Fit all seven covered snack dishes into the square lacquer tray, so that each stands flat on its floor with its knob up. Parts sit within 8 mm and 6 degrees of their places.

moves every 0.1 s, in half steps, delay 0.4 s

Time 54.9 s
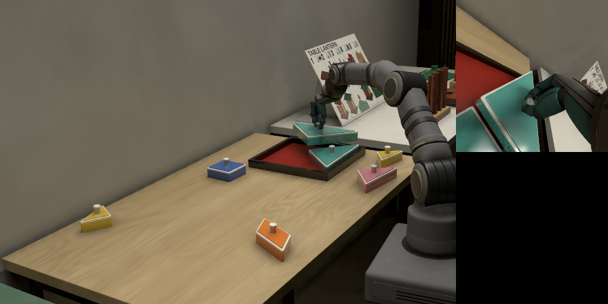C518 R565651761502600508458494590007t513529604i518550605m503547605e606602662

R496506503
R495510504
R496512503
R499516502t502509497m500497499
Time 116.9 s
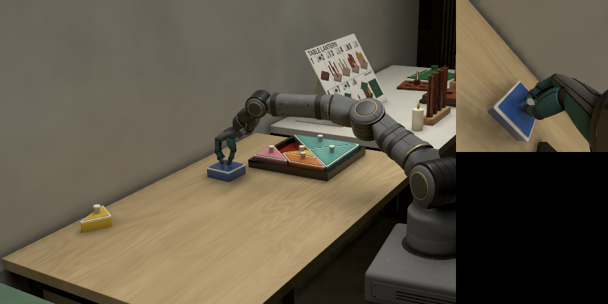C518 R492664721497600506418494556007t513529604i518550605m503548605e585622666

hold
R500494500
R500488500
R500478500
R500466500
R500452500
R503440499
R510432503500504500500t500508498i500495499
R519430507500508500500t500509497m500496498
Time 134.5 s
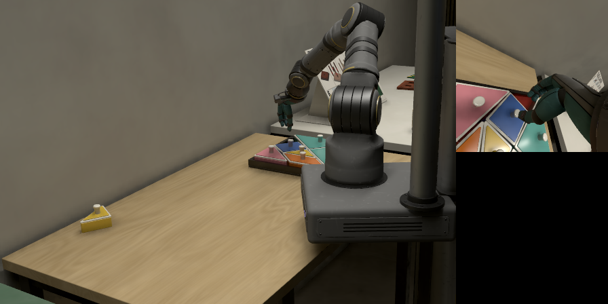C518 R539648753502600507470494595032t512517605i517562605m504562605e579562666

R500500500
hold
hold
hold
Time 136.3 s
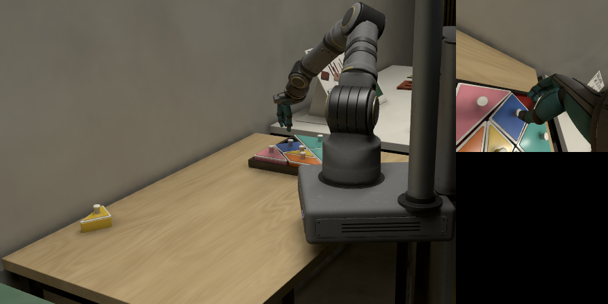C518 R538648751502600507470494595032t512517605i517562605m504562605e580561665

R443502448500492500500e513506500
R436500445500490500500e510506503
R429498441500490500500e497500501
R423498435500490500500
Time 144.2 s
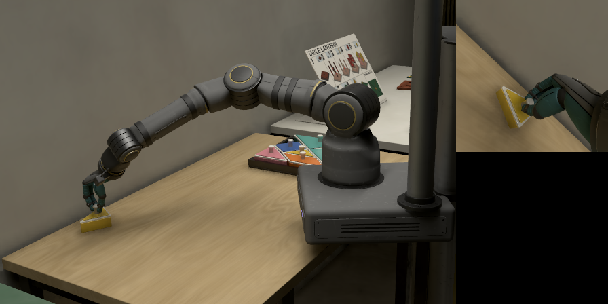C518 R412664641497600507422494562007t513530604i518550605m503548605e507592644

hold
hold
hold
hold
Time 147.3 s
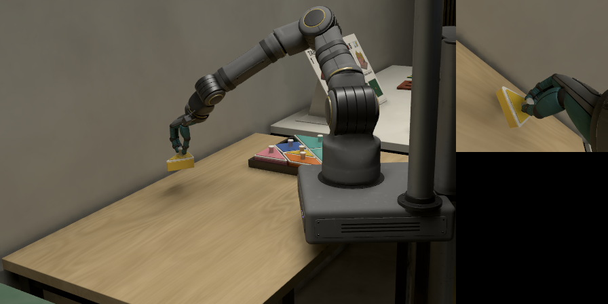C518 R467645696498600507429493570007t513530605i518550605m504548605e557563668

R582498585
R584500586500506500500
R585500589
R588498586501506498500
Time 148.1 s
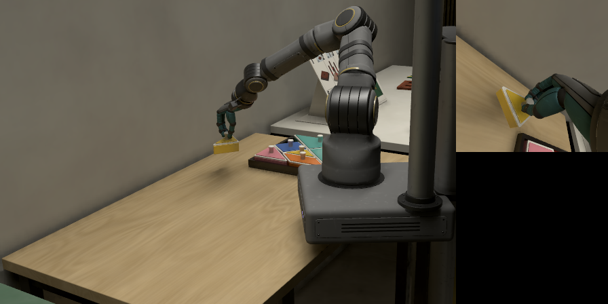C518 R498645728498600507434493575007t513530605i518550605m504548605e578566669

R590498587503504499500
R587498583502504501500
R582500581500506500500
R574500574
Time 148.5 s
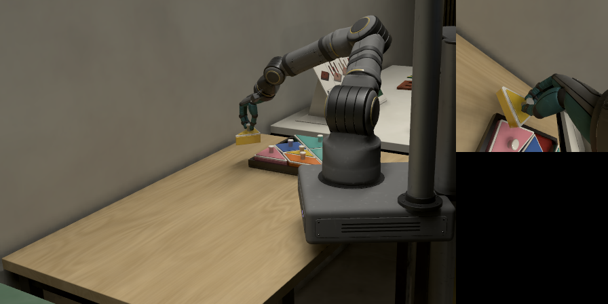C518 R515644744498600507436494577007t513530605i518550605m504548605e587573670

R565500570501504498500e493538514
R558500562503504499500e484524514
R549502553503504499500e479518514
R540512541e483522511
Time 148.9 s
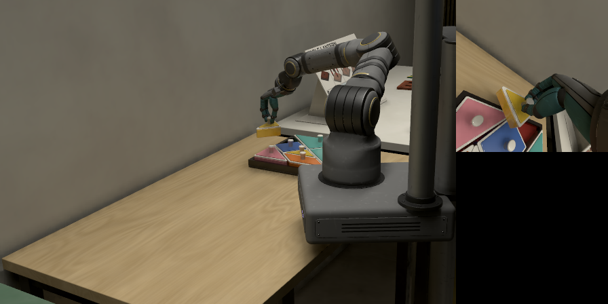C518 R530644759498600507438494579007t513530605i518550605m504548605e591583673

R527522530e484522510
R513530518e486516506
R504528509
R501520503
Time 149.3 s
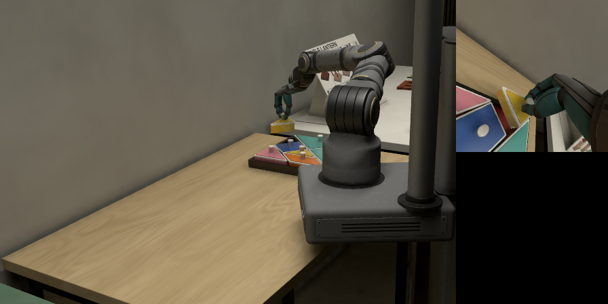C518 R540645770498600507440493580007t513530605i518550605m504548605e588588675

R500512500
R499506497
hold
hold
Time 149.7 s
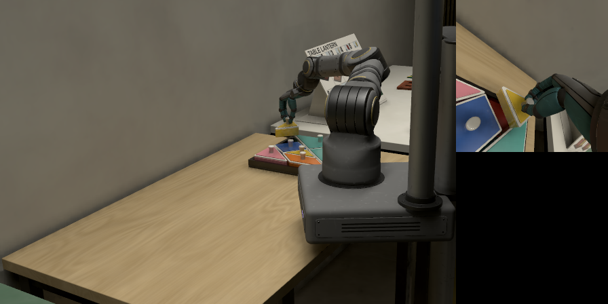C518 R542650772499600507440493580007t513530605i518550605m504548605e586591676

hold
hold
hold
R496496498
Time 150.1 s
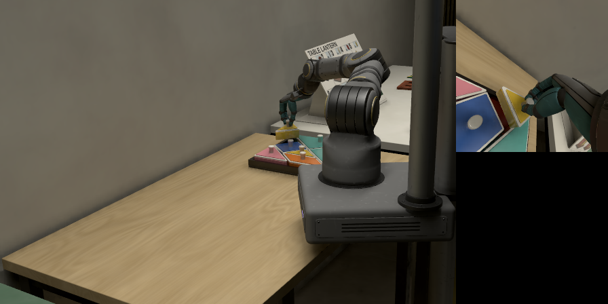C518 R542651772499600508440493580007t513530605i518550605m504548605e586591676

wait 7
Ri499492497
hold
R498502499
R498504499498502499500
R498508499
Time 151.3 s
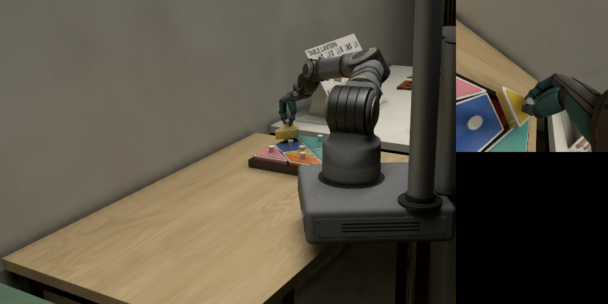C518 R542651772499600508440493580007t513530605i518550605m504548605e586591676

R499510502498502499500
R499514502
R500514500500502500500
R498516499
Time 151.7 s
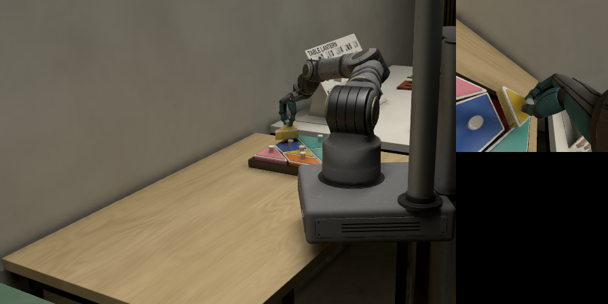C518 R542652772499600507441494580007t513530605i517550605m504548605e585591677

R499514497
R498512499
R500506500
R500502500
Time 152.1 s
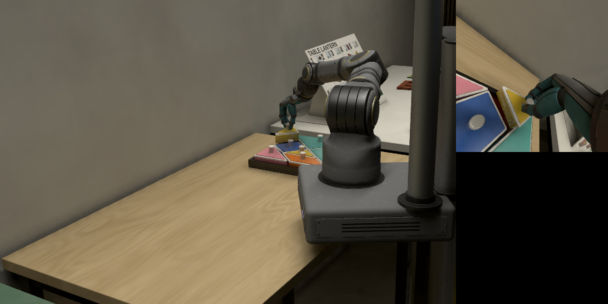C518 R542655772499600507441494581007t513530605i517550605m504548605e585593677

hold
hold
hold
hold
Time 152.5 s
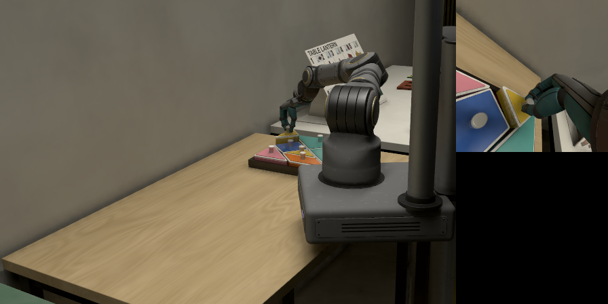C518 R543657772499600507442494581007t513530605i517550605m504548605e585594677

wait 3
R498500499
R496504498
R496508498498498499500
R496512498
R496514498
R496514498500498500500
R498512499e493498501
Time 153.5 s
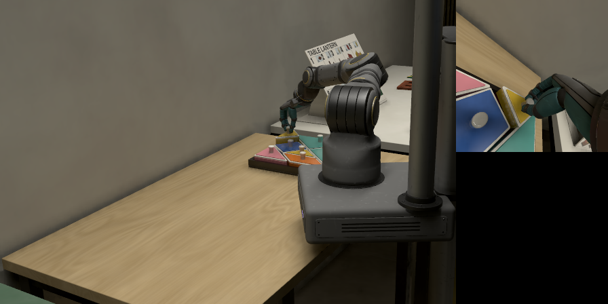C518 R542658772499600506441494581007t513530605i517550605m504548605e585595677

R498512499
R498508499
R498506499
hold
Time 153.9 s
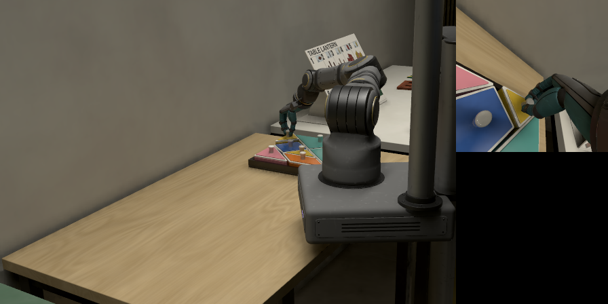C518 R542660772499600506440495580007t513530605i517550605m504548605e584596678

R498500499
hold
hold
hold
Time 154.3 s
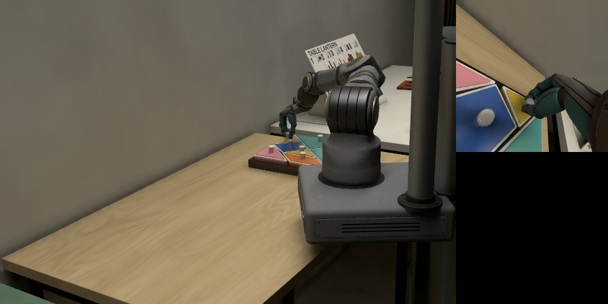C518 R542662772499600506440495580007t513530605i517550605m504548605e583596678

Rt500510497m500497499
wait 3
R498500499t500506498i500496499m500498499
Rt500501500i500499500m500499500
Rt500499500i500501500m500501500
Rt500498500i500502500m500502500
Rt500498500i500502500m500503500
Rt500497500i500503500m500503500
Rt500492500i500508500m500509500
Rt500490500i500510500m500511500
Ri500506500
hold
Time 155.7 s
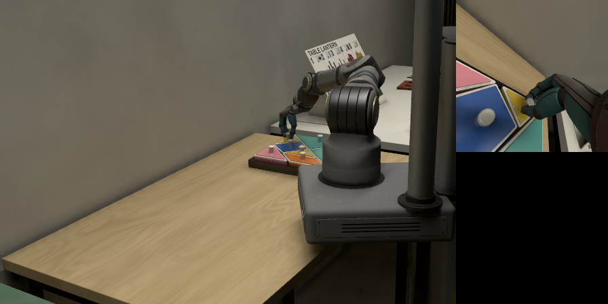C518 R542662772499600506440495580012t512527605i517553605m503550605e583596678

hold
hold
hold
hold
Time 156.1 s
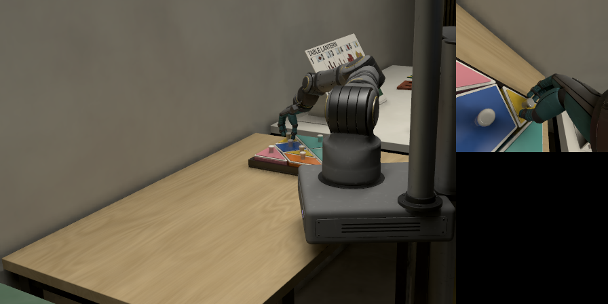C518 R542662772499600506440495580031t512518605i517561605m503561605e583596678

hold
Re494488499
Re487478500
Re478472502
Rt500501500m500499500e478476502
R498494499t500495500i500505500m500505500
R501488498t500490500i500511500m500510500
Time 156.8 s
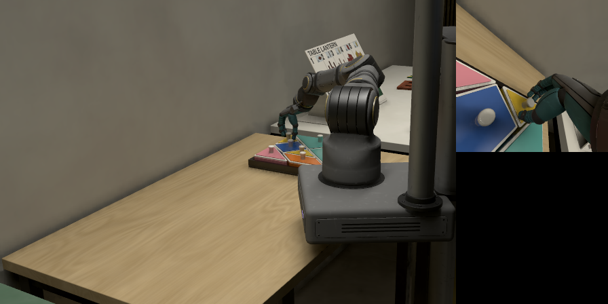C518 R542662772499600506440495580032t512517605i517561605m503562605e582595678

R501476498t500485500i500516500m500515500
R498466499t500482500i500518500m500517500
R499450497t501482499i500517499m500518500
R501434494t501486498i500512499m500514500
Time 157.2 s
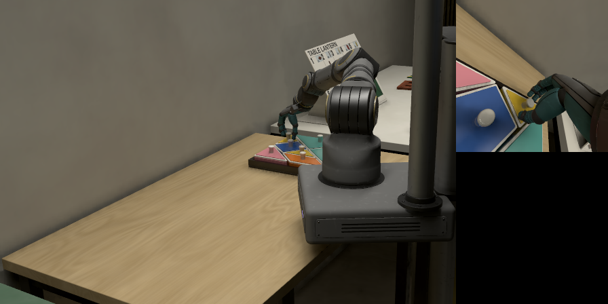C518 R542661772499600506440495580040t512513605i517566605m503566606e579591678

R510426485
R518428469
R528436454
R536442444e540424453
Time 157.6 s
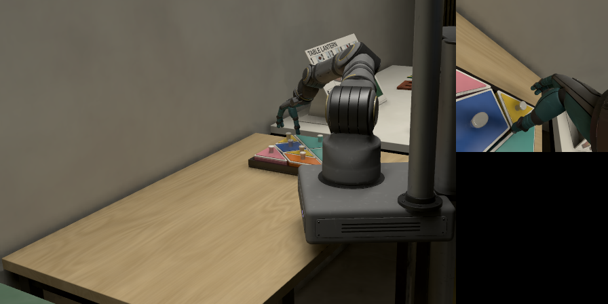C518 R542653772499600506440495580081t513493604i517587605m503587606e580586677

R538448439
R539452437
R540452435
R540450435
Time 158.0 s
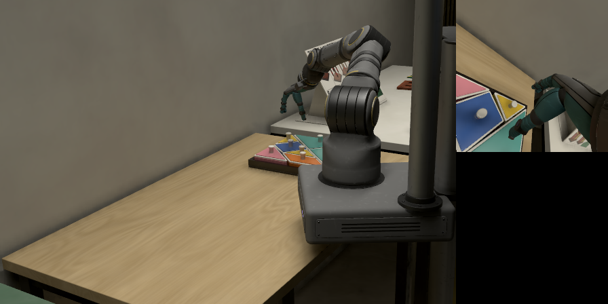C518 R547641765499600506440494580081t513489603i517587605m503590606e587574670

R541450433
R540450435
R540452440
R537454442
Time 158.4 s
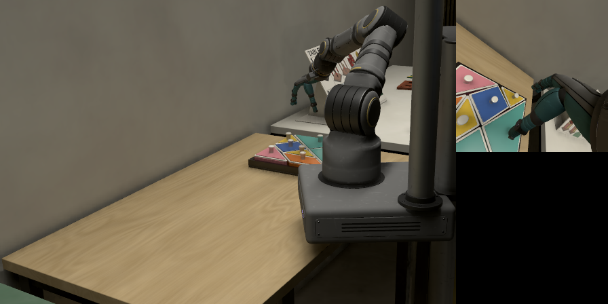C518 R555632753499600506440494580081t513489603i517587605m503590606e594562659

R533460449
R527468457
R520476470
R515484481
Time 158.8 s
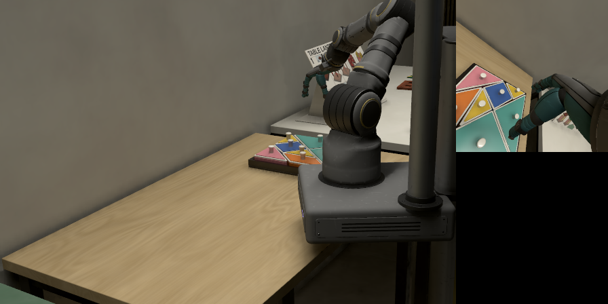C518 R563623742499600506440494580081t513489603i517587605m503590606e598554647

R507490490
hold
R498498499
hold
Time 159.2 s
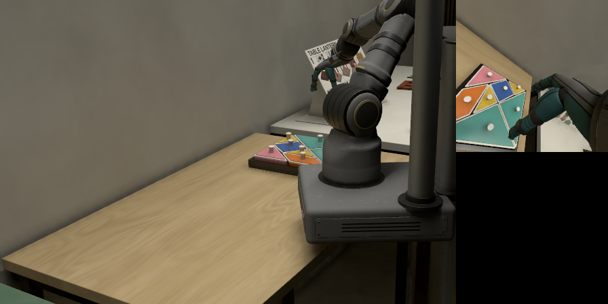C518 R567618736499600506440495580081t513489603i517587605m503590606e600551640

hold
hold
hold
hold
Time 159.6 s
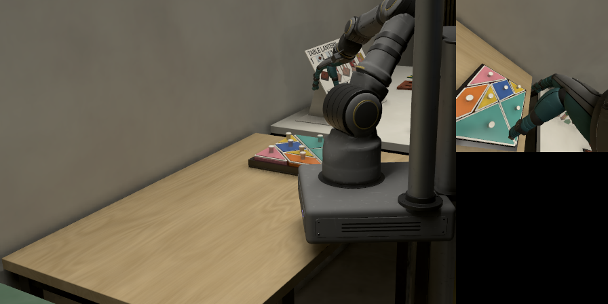C518 R567618735499600506440495580081t513489603i517587605m503590606e600551639

hold
hold
hold
hold
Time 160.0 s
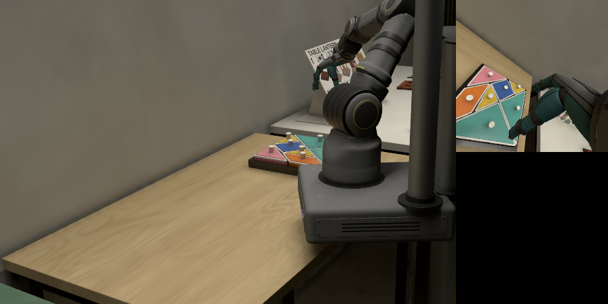C518 R567618735499600506440495580081t513489603i517587605m503590606e600551639

hold
hold
hold
hold
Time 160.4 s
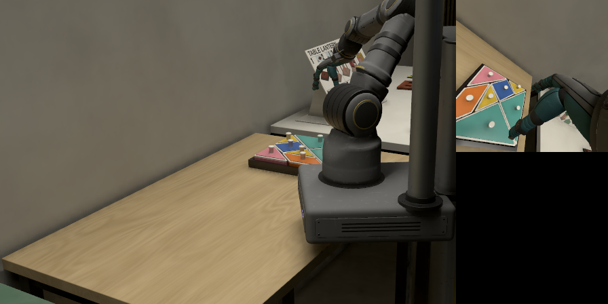C518 R567618735499600506440495580081t513489603i517587605m503590606e600551639

done
